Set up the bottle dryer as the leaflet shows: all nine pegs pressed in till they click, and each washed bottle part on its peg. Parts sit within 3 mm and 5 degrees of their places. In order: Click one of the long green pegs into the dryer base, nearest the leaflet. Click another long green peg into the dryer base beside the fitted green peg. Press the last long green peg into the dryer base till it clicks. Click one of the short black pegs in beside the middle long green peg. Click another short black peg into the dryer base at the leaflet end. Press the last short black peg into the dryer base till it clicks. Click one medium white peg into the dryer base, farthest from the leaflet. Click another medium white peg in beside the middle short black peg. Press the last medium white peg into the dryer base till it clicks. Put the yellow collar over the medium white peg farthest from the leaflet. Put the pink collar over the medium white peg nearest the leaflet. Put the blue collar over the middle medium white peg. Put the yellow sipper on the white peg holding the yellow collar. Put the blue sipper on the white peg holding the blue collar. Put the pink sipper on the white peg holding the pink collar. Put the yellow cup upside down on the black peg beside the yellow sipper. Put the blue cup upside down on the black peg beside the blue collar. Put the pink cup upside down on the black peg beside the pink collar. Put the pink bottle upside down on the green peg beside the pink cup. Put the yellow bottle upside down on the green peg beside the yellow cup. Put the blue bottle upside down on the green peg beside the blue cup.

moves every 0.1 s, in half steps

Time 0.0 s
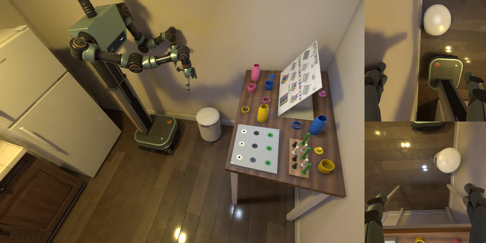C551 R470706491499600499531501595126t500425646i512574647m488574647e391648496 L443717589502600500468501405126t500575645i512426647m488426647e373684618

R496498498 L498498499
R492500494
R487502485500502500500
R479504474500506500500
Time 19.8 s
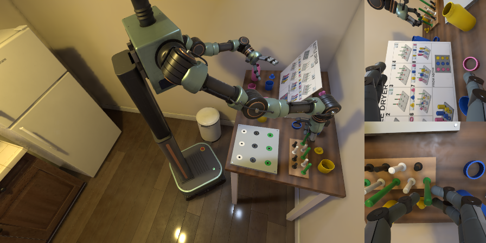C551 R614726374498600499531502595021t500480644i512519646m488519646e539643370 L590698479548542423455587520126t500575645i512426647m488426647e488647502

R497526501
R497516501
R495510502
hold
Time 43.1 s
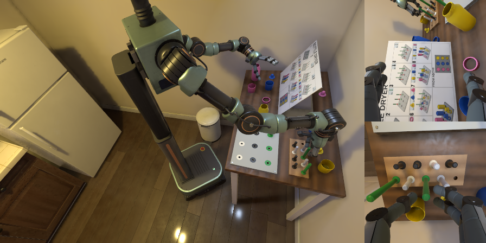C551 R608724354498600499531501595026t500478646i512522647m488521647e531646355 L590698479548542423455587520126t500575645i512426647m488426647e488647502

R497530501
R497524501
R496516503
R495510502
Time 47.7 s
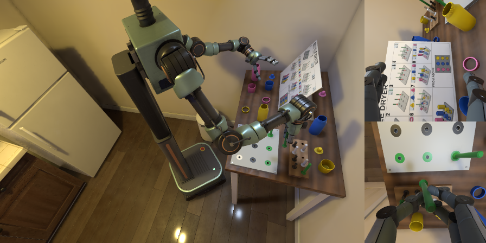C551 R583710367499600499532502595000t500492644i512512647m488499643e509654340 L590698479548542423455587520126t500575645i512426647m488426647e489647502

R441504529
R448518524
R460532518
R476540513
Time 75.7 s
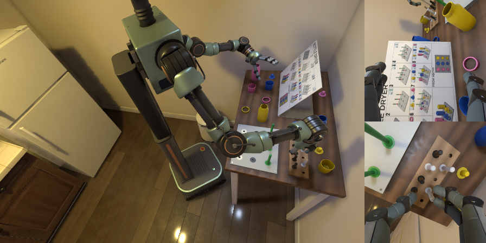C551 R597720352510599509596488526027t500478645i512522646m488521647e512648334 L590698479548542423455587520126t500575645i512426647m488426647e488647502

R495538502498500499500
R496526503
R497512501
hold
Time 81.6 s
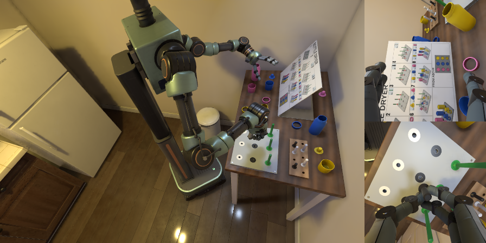C551 R554718377510599508596488527000t500492644i512511647m488498643e482652327 L590698479548542423455587520126t500575645i512426647m488426647e489647502

R493560505t500516492i500478489
R498554504
R499540502
R497528501
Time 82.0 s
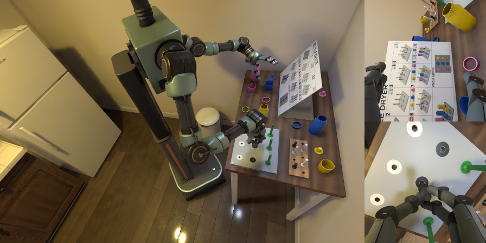C551 R554731378510599508596488527000t500492644i512511647m488498643e478659335 L590698479548542423455587520126t500575645i512426647m488426647e489647502

R497516501
hold
R498500499
hold
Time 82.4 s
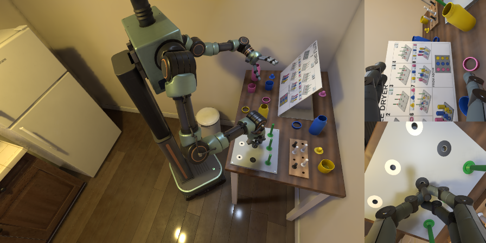C551 R554732378510599508596488527000t500492644i512511647m488498643e477659336 L590698479548542423455587520126t500575645i512426647m488426647e489647502

hold
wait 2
R496502500503500499500
R496506500504500497500
R496510498505500498500
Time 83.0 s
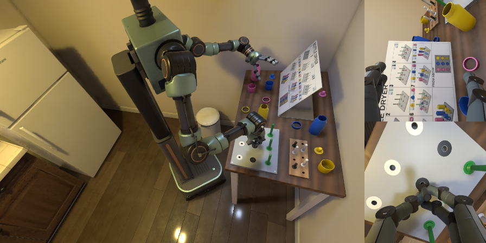C551 R554733378511599510596487527000t500492644i512511647m488498643e477659336 L590698479548542423455587520126t500575645i512426647m488426647e489647502

R496510498505500498500
R496510500
R495510502
R497508501
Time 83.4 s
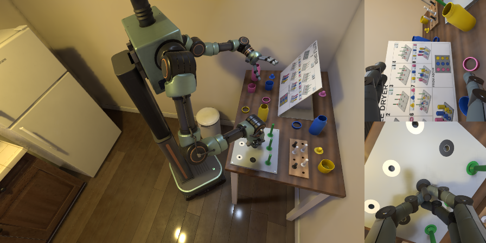C551 R553736378511599512595486526000t500492644i512511647m488498643e476659336 L590698479548542423455587520126t500575645i512426647m488426647e489647502

R497504501
R497504501
R497506501
R499506502
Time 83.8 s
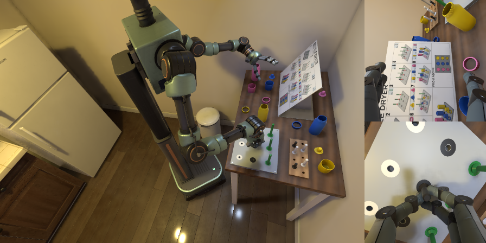C551 R553737378511599512595486526000t500492644i512511647m488498643e476660337 L590698479548542423455587520126t500575645i512426647m488426647e489647502

R498506499
R498506499
R496508498
R496508498
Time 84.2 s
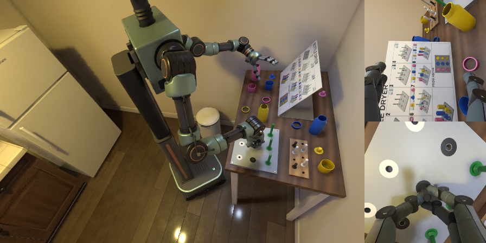C551 R553739378512599512595485526000t500492644i512511647m488498643e476660338 L590698479548542423455587520126t500575645i512426647m488426647e489647502

R498498499
hold
Rt500515493i500477489
hold
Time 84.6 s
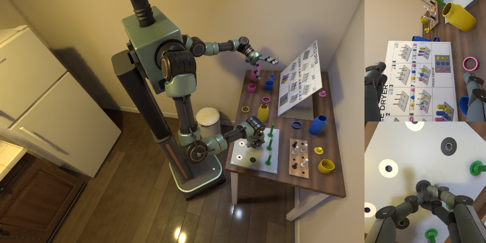C551 R553739378511599512595486526000t500491644i512510647m488498643e476660338 L590698479548542423455587520126t500575645i512426647m488426647e489647502

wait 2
R496500500
R496502500
R496504500
R496506500
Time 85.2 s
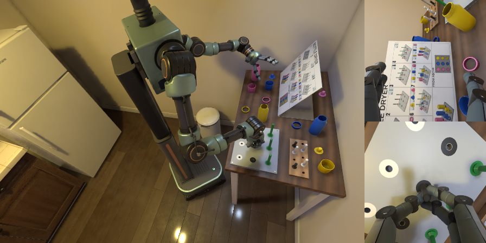C551 R553739378512599512595485526000t500492644i512510647m488498643e476660338 L590698479548542423455587520126t500575645i512426647m488426647e489647502

R496508500
R497510501
R497510501
R496512498
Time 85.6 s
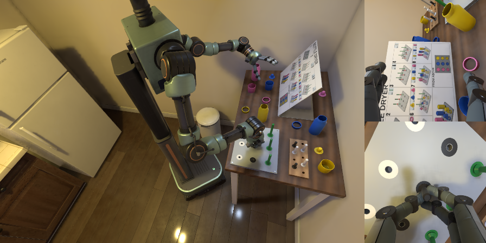C551 R553739378512599512595485526000t500492644i512510647m488498643e476660338 L590698479548542423455587520126t500575645i512426647m488426647e489646502

R496514498
R498514499
R497512501
R496512500
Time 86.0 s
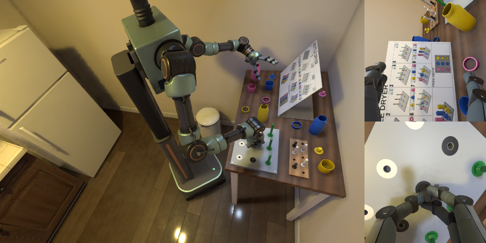C551 R554740378512599512595485526000t500492644i512510647m488498643e476661339 L590698479548542423455587520126t500575645i512426647m488426647e489646502

R496512500
hold
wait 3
R496508500i500476488
R496504500
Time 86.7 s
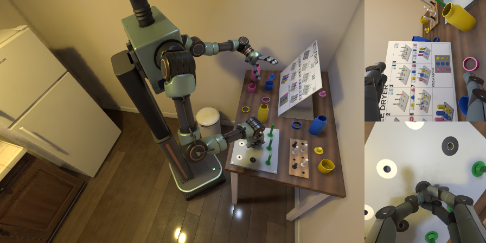C551 R554740378512599512595485526000t500492644i512511647m488498643e476661339 L590698479548542423455587520126t500575645i512426647m488426647e489646502

R496500500
R496498500
R496494500
R496492500
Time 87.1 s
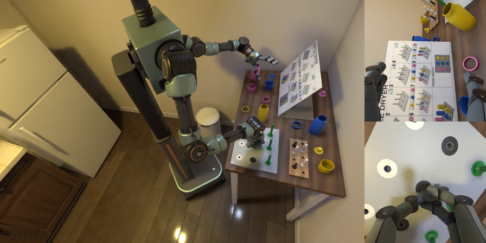C551 R554740378511599512595486526000t500491645i512510647m488498642e476661338 L590698479548543423455587520126t500575645i512426647m488426647e489647502

hold
hold
hold
hold
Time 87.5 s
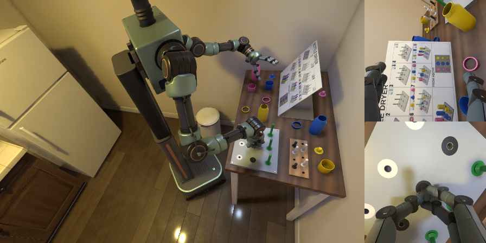C551 R553740378511599512595486526000t500491645i512510647m488498642e476661338 L590698479548542423455587520126t500575645i512426647m488426647e489647502

hold
R497498501
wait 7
Rt500511495i500483492m500496498
Rt500503499i500495498m500499499
Rt500499500i500501500m500501500
Rt500498500i500502500m500502500
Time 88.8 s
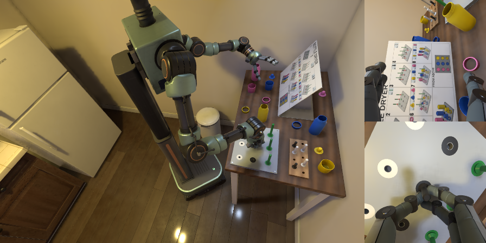C551 R553740378511599512595486526000t500490645i512511647m488499643e476661338 L590698479548542423455587520126t500575645i512426647m488426647e489647502

Rt500497500i500503500m500503500
Rt500495500i500503499m500506500
Rt500487500i500510499m500517503
Rt500490500i500508499m500517503
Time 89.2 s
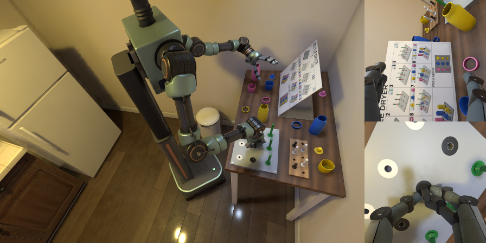C551 R553740378511599512595486526010t500484645i512516647m488506643e476661338 L590698479548542423455587520126t500575645i512426647m488426647e489647502

Ri500505500m500514503
hold
Rm500504501
hold
hold
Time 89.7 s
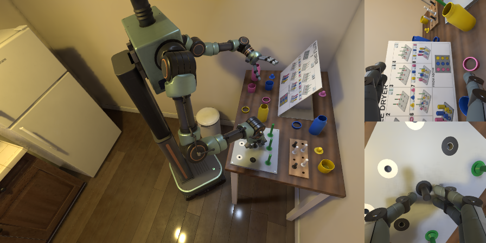C551 R553740378511599512595486526026t500477645i512521647m488520646e476661338 L590698479548542423455587520126t500575645i512426647m488426647e489647502

R497484501m500501500
R497470501
R496458500
R497450501
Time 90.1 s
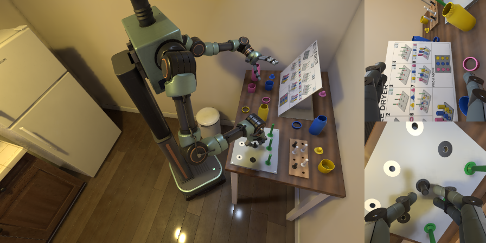C551 R553734378512599512595486526026t500477645i512521647m488521646e476659335 L590698479548542423455587520126t500575645i512426647m488426647e489647502

R497440501
R497430501
R508426502
R522432500
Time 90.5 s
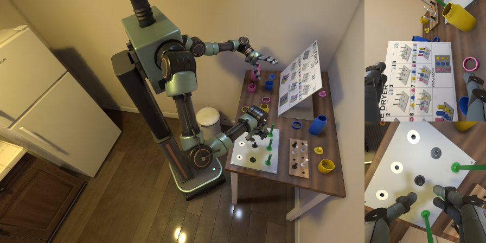C551 R555719378512599512595486526026t500477645i512521647m488521646e480652327 L590698479548542423455587520126t500575645i512426647m488426647e489647502

R543444499500498500500
R556462498500494500500
R568478497500490500500
R571492496498488499500
